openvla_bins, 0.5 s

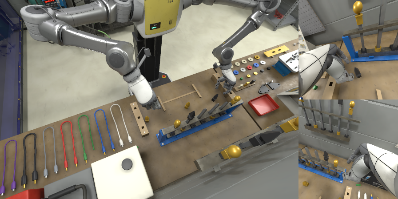R 29 6 614, 37 32 87, 35 82 -45, 20, tips 14 25 134, 16 77 135, 7 47 80, -11 43 71. L 466 -61 957, -17 63 76, -73 -59 33, 24, tips 14 -23 134, 16 -78 135, 7 -47 80, -11 -43 71. Base. Camera 1727, 0 -47 -88

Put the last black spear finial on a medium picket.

66 93 132 105 78 153 49 128 128 128 128 128 128 128 128 128 128 128 128 128 128 128 128 128 128 58 128 128 128 128 128 128 128 128 128 128 128 128 128 128 128
